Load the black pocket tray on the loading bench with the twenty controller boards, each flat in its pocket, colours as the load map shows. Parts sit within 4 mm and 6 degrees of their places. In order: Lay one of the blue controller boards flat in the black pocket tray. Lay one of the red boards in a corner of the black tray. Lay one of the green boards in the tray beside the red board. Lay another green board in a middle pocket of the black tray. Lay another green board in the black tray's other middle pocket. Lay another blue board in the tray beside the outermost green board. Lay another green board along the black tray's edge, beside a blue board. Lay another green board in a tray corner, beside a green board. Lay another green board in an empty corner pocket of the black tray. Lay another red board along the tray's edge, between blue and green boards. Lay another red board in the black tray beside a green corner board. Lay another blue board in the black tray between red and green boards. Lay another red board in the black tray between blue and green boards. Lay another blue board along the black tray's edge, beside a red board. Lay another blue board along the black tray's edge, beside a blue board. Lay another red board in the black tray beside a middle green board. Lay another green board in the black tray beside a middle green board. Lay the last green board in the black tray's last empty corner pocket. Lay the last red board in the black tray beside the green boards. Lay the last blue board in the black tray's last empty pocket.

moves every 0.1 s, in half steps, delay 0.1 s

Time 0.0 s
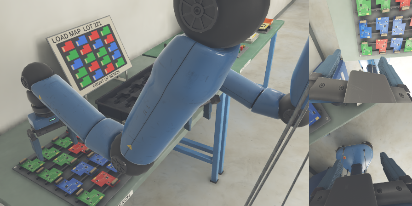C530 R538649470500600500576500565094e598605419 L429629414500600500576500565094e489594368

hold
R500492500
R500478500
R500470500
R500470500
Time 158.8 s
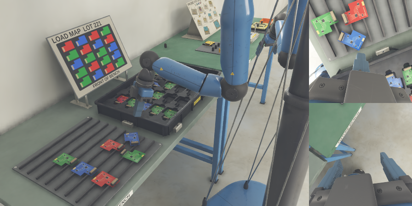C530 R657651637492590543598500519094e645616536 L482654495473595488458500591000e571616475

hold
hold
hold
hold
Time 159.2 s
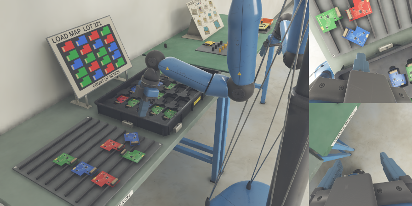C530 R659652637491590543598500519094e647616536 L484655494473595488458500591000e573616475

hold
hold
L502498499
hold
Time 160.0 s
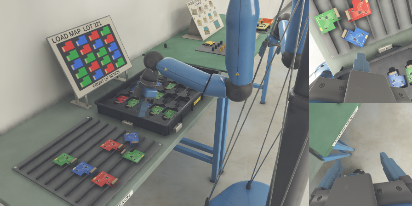C530 R659651637492590543598500519094e647616536 L483655494473595488458500591000e573616475

hold
hold
hold
L497502499499504498508
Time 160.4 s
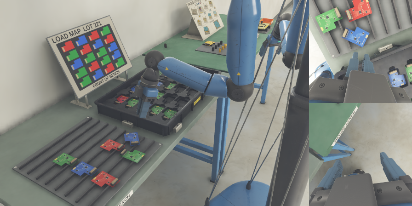C530 R660652637491590543598500519094e647616536 L484654494472595488458500591017e573616475

L497500497501514497500
L493500484501522497500
L481500456501524497500
L471502434500524496500
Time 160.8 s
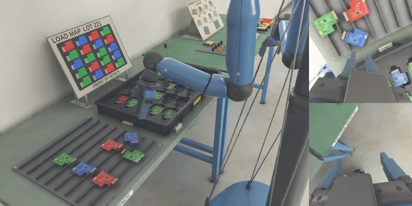C530 R659652637492590543598500519094e647616536 L483655493473596490467500594025e573616475

L469506430499518498500
L473510438499512498500
L481510456499508498500
L488508473500506500500
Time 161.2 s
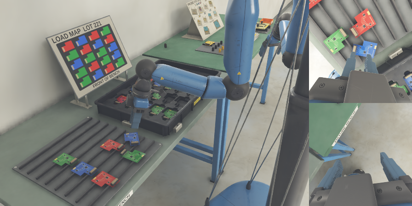C530 R659651637491590543598500519094e647616536 L477656478474596495481500598025e570616478

hold
L501500497498500501500
hold
L500500500
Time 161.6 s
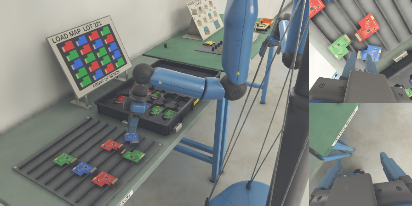C530 R659651637491590543598500519094e647616536 L475657475474596495484500599025e569616478

L500504500
L500518500
L502534499
L504550498502500499500
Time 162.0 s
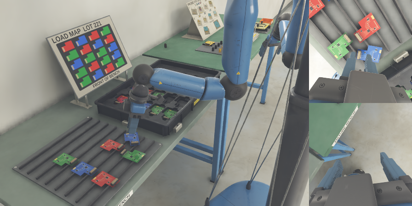C530 R659651637492590543598500519094e647616536 L475659475474596495484501599025e569616478

L504558500
L503546501
L502530499
L500518500
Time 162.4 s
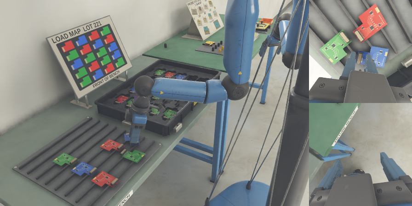C530 R659651637491590543598500519094e647616536 L476670475475597496483500599025e571616478

L500508500
L500502500
hold
L500500500500500500475
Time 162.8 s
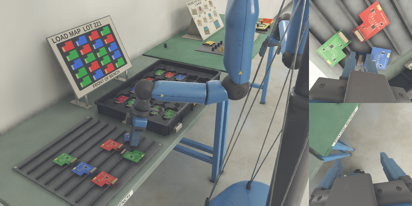C530 R659651637491590543598500519094e647616536 L476673475474597496483500599025e571616478

hold
hold
hold
hold
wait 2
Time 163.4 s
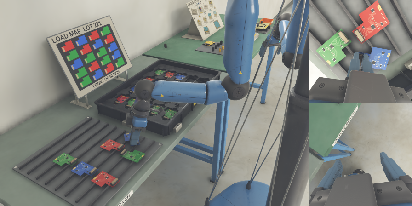C530 R659651637492590543598500519094e647616536 L476673475474597496483500599010e571616478

hold
L500490500
L500478500
L500460500
L500442500
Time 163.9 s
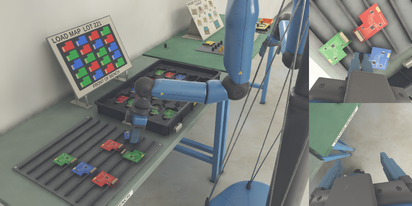C530 R659651637492590543598500519094e647616536 L476669475474597496484500599010e571616478

L500438500
L502446504
L513462529500504500500
L528478558500510500500
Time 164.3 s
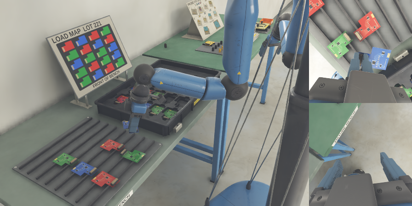C530 R659651637492590543598500519094e647616536 L476657476474597496484500599010e570616478

L537490580501514502500
L544496590501516502500
L546498594501518502500
L546500595501518502500
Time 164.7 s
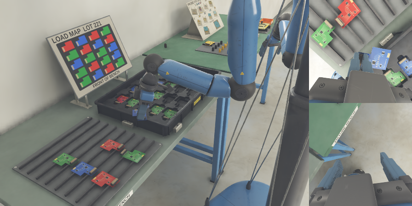C530 R659652637492590543598500519094e647616536 L485655494473596498495501600010e575616475

L544500596503516501500
L546502595503516501500
L548502595503516501500
L548500595503516501500
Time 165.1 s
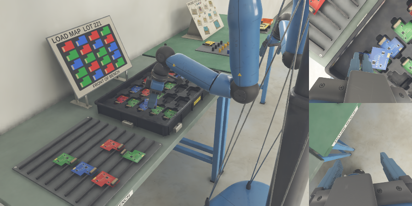C530 R659651637492590543598500519094e647616536 L495654515471596501507501600010e577615470

L551500596503518501500
L553500595503518501500
L552500593503516501500
L550500594503516501500
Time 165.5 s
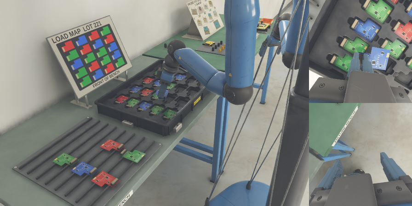C530 R659651637492590543598500519094e647616536 L506654536470595506520500598010e571616469

L552500593503516501500
L554500594501516502500
L556502593501518502500
L555502591503518501500
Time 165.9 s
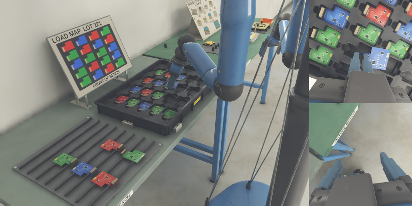C530 R659651637492590543598500519094e647616536 L518654556469594510531500595010e565617476

L555504591503518501500
L557508591503518501500
L557512591503518501500
L554516588503516501500
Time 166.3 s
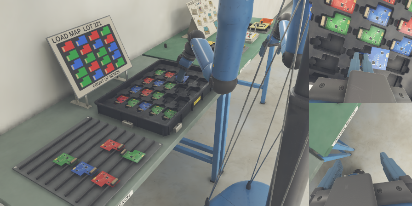C530 R659651637492590543598500519094e647616536 L530656576469594515544500590010e562616488

L547522578502514499500
L539524564502512499500
L528520544503510501500
L517516528
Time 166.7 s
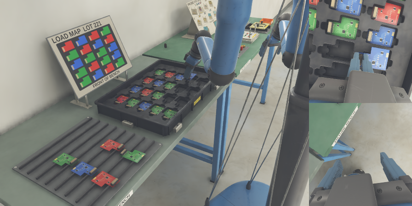C530 R659652637492590543598500519094e647616536 L540661592470593519552500585010e563614500

L507510512502504499500
hold
L500498500500500500500
hold
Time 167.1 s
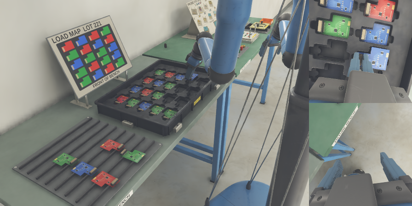C530 R659651637492590543598500519094e647616536 L541662594470593521554499584010e563613503

hold
L500498500502500504500
L500496500505500507500
L500500500509500511500
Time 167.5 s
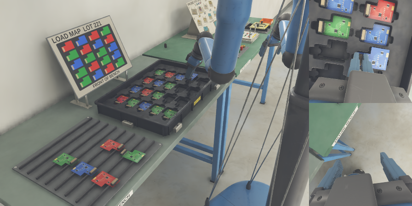C530 R659652637492590543598500519094e647616536 L541662595468592521554499584010e563613503

L499502498510500513500
L499502498507500512500
L500502500506500508500
hold
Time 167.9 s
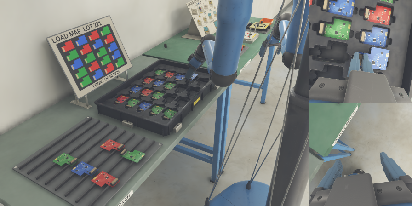C530 R659651637492590543598500519094e647616536 L541662595460588527554499584010e564614499

L500500500
hold
hold
L502508499
L502518499
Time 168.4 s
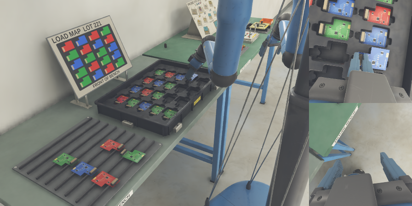C530 R659652637492590543598500519094e647616536 L541662595460587528554498584010e564614498

L501516497
L501508497
L502506499
L504508498
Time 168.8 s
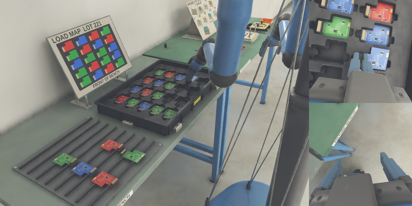C530 R659652637492590543598500519094e647616536 L542665594460587528554498584010e564614498

L502510499492500492500
L498514501486500484510
L496510502490500487507
hold
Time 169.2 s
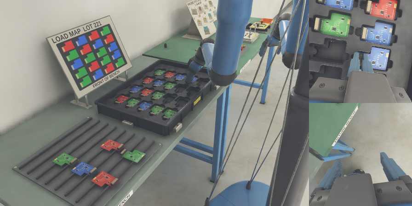C530 R659651637491590543598500519094e647616536 L542668594465591523554500584010e564614501

hold
hold
hold
hold
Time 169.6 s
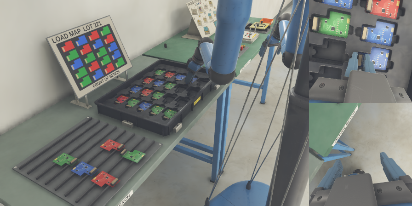C530 R659652637492590543598500519094e647616536 L541668594467592522554500584017e564613502

hold
L500484500
L498468496500498500508
L485460476499492498500
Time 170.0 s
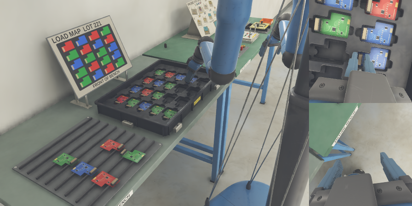C530 R659652637492590543598500519094e647616536 L541666594467592522554500584017e564613502

L468458453499486498500
L453464429497478499500
L444476413497474499500
L439484407499472498500
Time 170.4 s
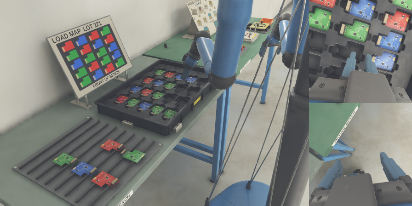C530 R659652637491590543598500519094e647616536 L534658582466592517543500590025e563615496

L438490405499472498500
L438494405497472499500
L441498406497472499500
L441500406499474498500
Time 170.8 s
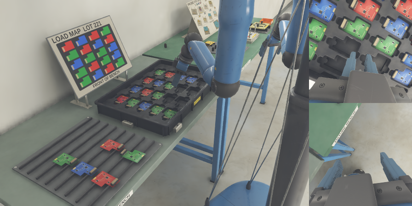C530 R659651637491590543598500519094e647616536 L520656561465593509523499597025e563616482

L440500404499474498500
L440500404497474499500
L442502403497474499500
L444502402499476498500
